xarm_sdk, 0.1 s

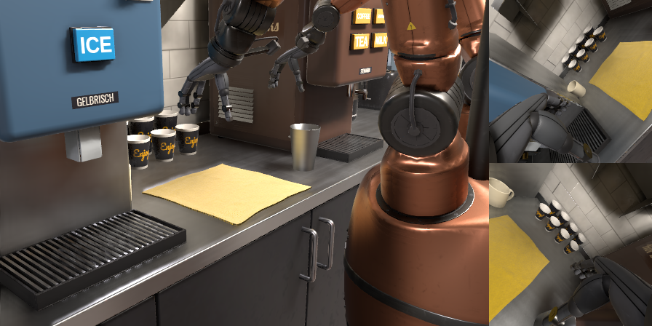R 526 -182 265, 0 0 -100, 100 0 0, 81, tips 13 -10 103, 18 89 104, 3 90 105, -11 90 102. L 409 241 269, 0 0 -100, -100 0 0, 81, tips 13 10 103, 18 -89 104, 3 -89 105, -11 -90 102. Camera -223 900 446, 61 -74 -29, -77 -64 1
right.set_servo_cartesian([526.1, -181.5, 264.7, -180.0, 0.0, 90.0])
right.set_gripper_position(850)
right.move_thumb(12.5, -10.3, 103.3)
right.move_index(17.8, 89.0, 104.3)
right.move_middle(3.3, 89.6, 105.3)
right.move_ring(-10.6, 89.9, 102.2)
left.set_servo_cartesian([409.3, 240.5, 269.0, 180.0, 0.0, -90.0])
left.set_gripper_position(850)
left.move_thumb(12.6, 10.3, 103.3)
left.move_index(17.8, -89.0, 104.3)
left.move_middle(3.4, -89.5, 105.3)
left.move_ring(-10.6, -90.1, 102.1)

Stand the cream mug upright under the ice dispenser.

right.set_servo_cartesian([526.4, -181.5, 264.4, -180.0, 0.0, 90.0])
left.set_servo_cartesian([409.5, 240.5, 268.7, 180.0, 0.0, -90.0])
